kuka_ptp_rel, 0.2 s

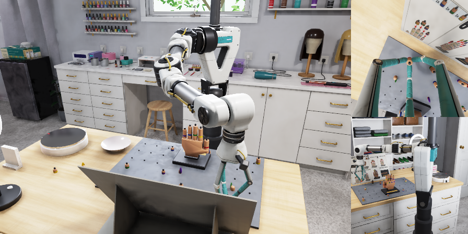R joints 77 40 -74 41 -103 87 -45, 690 -394 72, 0 0 -100, -70 -71 0, 14, tips 0 -13 198, 12 7 199, -11 7 199. Torso joints 445. Base. Camera 1187 -799 611, -83 39 -40, 42 91 -1

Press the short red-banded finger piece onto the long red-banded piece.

PTP_REL {A1 -0.27, A2 4.66, A3 0.13, A4 10.09, A5 0.73, A6 1.83, A7 5.29}
GRIP(0.0)
